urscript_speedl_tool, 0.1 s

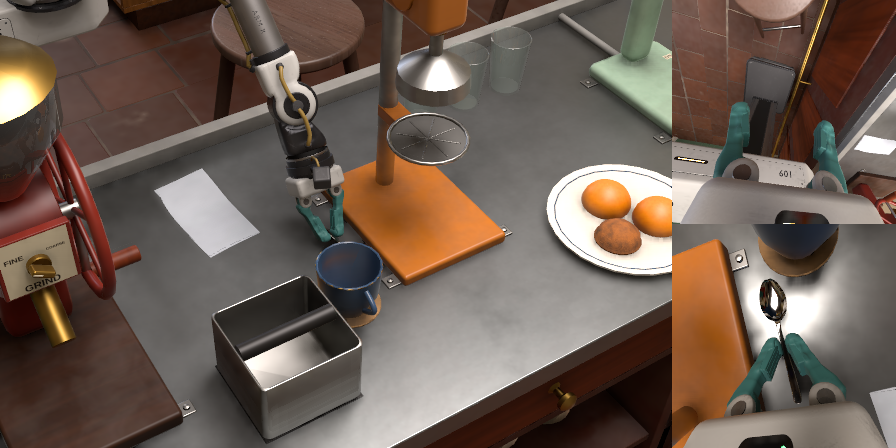R -6 1023 1067, 27 85 -45, -86 0 -51, 5. L -270 805 1633, 0 100 0, 52 0 -86, 72. Camera 1905, 0 69 73, 100 0 0

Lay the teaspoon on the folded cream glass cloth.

speedl(in_tool([-0.007, 0.065, -0.138, 0.03, -0.01, -0.09]), a=5) # right
rq_move(255) # right
speedl(in_tool([0.000, 0.000, 0.000, 0.00, 0.00, 0.00]), a=5) # left
rq_move(0) # left
